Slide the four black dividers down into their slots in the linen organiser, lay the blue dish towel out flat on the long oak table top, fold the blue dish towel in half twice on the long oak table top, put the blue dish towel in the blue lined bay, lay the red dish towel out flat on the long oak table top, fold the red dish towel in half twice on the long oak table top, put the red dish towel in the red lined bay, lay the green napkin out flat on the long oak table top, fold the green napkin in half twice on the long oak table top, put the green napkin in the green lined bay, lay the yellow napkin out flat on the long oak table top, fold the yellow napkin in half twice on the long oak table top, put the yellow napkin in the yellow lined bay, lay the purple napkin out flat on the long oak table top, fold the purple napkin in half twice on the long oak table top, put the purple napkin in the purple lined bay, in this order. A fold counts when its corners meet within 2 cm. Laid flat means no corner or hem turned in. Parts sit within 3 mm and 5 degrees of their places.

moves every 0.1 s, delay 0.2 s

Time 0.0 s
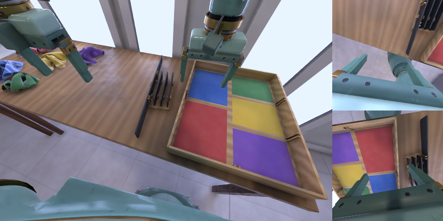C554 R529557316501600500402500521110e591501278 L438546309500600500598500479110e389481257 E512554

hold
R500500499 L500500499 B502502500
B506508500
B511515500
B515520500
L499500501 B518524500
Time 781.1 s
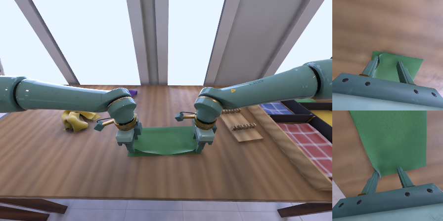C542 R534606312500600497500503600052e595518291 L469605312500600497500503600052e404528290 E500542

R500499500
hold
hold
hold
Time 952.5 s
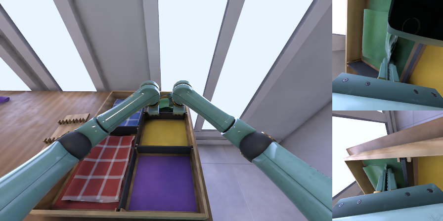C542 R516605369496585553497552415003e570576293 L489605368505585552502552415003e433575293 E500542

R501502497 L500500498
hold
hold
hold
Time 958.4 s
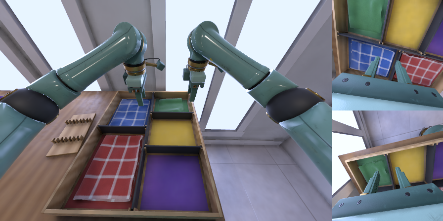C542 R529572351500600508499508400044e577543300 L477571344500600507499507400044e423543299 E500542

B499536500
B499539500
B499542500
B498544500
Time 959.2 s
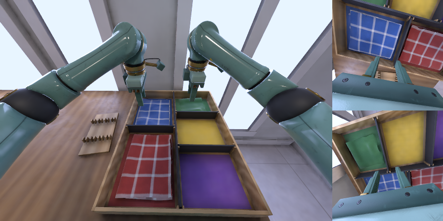C542 R529572351500600508499508400044e577543300 L477571344500600507499507400044e423543299 E500542

B498558500
B498560500
B498562500
B498563500
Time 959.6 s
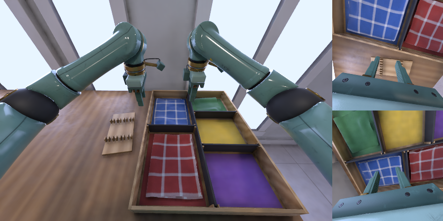C542 R529572351500600508499508400044e577543300 L477571344500600507500507400044e423543299 E500542

B498565500
B497567500
B497568500
B498569500
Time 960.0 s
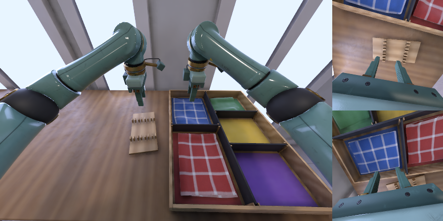C542 R529572351500600508499508400044e577543300 L477571344500600507499507400044e423543299 E500542

B498570500
B498571500
B498572500
B497572500
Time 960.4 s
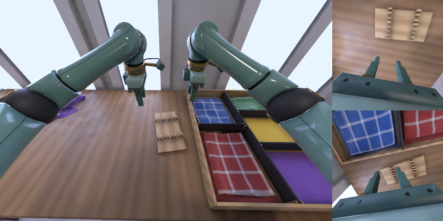C542 R529572351500600508499508400044e577543300 L477571344500600507499507400044e423543299 E500542

B497573500
B498573501
B498572500
B497572500
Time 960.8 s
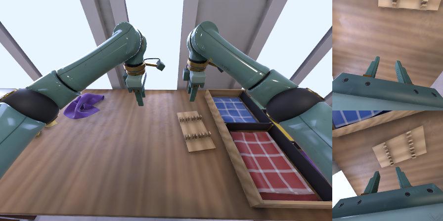C542 R529572351500600508499508400044e577543300 L477571344500600507499507400044e423543299 E500542

B497572500
B498572500
B498570500
B498570500
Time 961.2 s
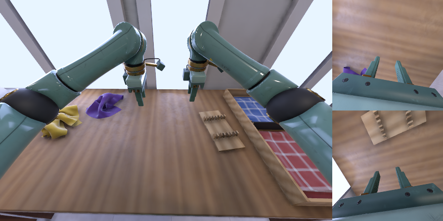C542 R529572351500600508499508400044e577543300 L477571344500600507499507400044e423543299 E500542

B498569500
B498567500
B497566500
B497565500
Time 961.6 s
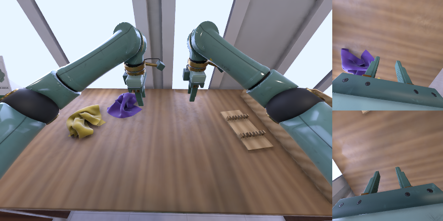C542 R529572351500600508499508400044e577543300 L477571344500600507499507400044e423543299 E500542

B498562500
B498560500
B498559500
L500499499 B498556500
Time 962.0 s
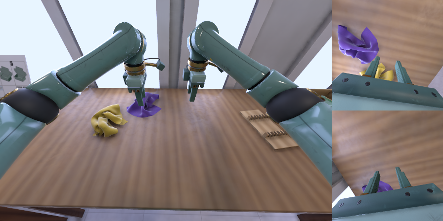C542 R529572351500600508499508400044e578543300 L477571344500600507500507400044e423543299 E500542

B498554500
B499552500
B499549500
B498546500
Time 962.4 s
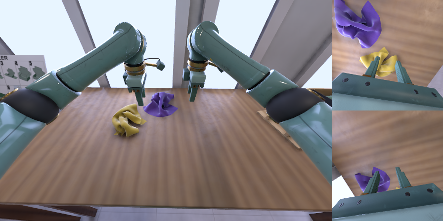C542 R529572351500600508499508400044e577543300 L477571344500600507499507400044e423543299 E500542

B498543500
B499541500
B499538500
B499534500
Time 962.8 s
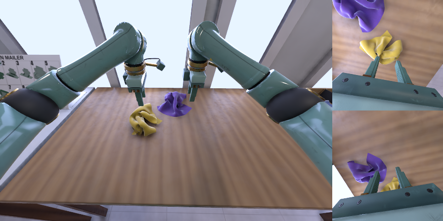C542 R529572351500600508499508400044e577543300 L477571344500600507499507400044e423543299 E500542

B499531501
B499528500
B499524500
B499521500
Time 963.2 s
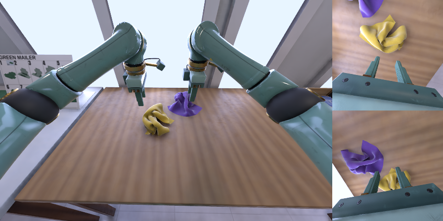C542 R529572351500600508499508400044e577543300 L477571344500600507499507400044e423543299 E500542

B499518500
B500514500
B500510500
B500507500
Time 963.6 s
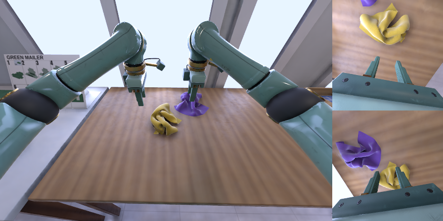C542 R529572351500600508499508400044e577543300 L477571344500600507499507400044e423543299 E500542

hold
hold
hold
hold
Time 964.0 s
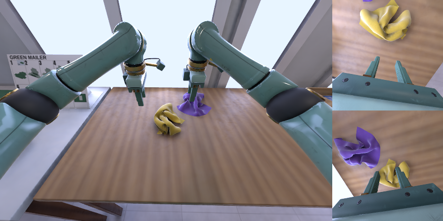C542 R529572351500600508499508400044e578543300 L477571344500600507499507400044e423543299 E500542

hold
R499503499500500500460 L502503498500500500460
R499508500499500500460 L505508495499500500460
R498515500499500501460 L508515492499500499460
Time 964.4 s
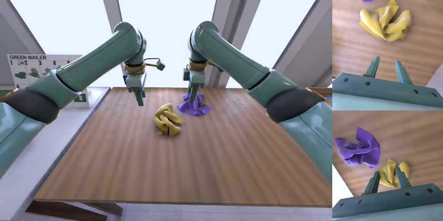C542 R529572351500600508499508400044e577543300 L477571344500600507500507400044e423543299 E500542

R497520500499500502489 L511521490499500498489
R497524500498500501500 L513525488498500498500
R497525500498500501500 L514526488498500499500
R497526499498500502500 L513526488498500499500
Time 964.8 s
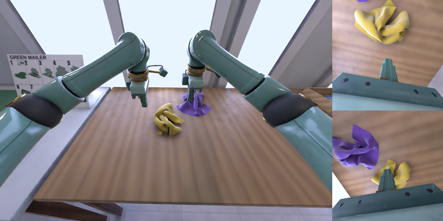C542 R528578352498600506499506400000e577548300 L480578341501600506500506400000e423548299 E500542

R497526498498500502500 L513525488498501499500e507523497
R497525499 L513524489498500498500
R497523500499500501500 L512523490498500498500
R497518501499500501500 L509517492
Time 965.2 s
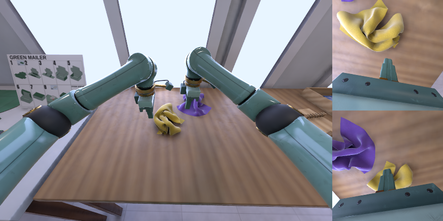C542 R527590352496600502499502400000e575555299 L486590336503600503499503400000e426556298 E500542

R499511501499500501500 L506510494
hold
R500500499
L500499500
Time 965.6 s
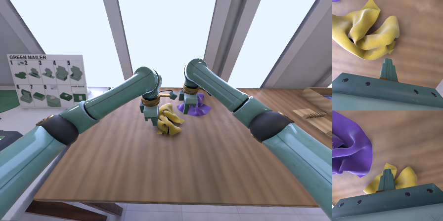C542 R526598352495600500499500400000e574560298 L490597333505600501499501400000e428563297 E500542

hold
hold
hold
R499502500e497505499 L501502499
R499506500 L502507499
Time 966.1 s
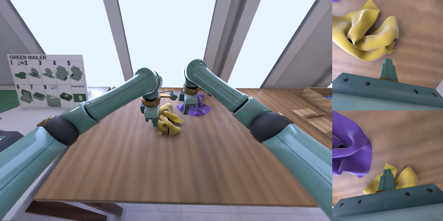C542 R526598352495600500499500400000e574560298 L490598333505600501499501400000e428563297 E500542

R498512499500500499500 L503513499499500501500
R498517499500500498500 L504517499499500502500
R498517500 L504517499
R498516500500500499500 L503515499501500501500
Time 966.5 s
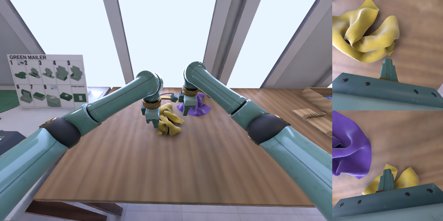C542 R526601352495600500499500400000e572563297 L491601333504600500499500400000e429565296 E500542

R498512500 L503512499
R498509500501500499500 L502509499500500501500
R499508499 L501508499
R499508499 L501508499
